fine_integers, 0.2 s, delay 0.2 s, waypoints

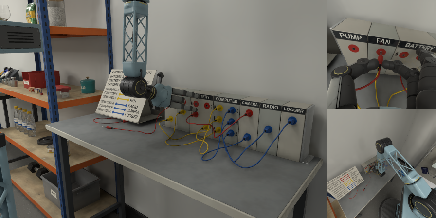R 668 -403 155, 83 -42 -37, -41 -91 11, 5, tips 0 -18 159, 30 94 177, 0 11 161, -30 95 177. Base. Camera -469 -713 412, 92 31 -24, 32 -95 -1
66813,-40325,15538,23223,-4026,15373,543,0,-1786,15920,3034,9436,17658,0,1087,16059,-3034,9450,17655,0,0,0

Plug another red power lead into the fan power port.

68157,-41024,15643,21774,-3765,16955,0,0,311,14424,3034,9332,17661,0,-2013,13609,-3034,9394,17664,-17,-1,-4
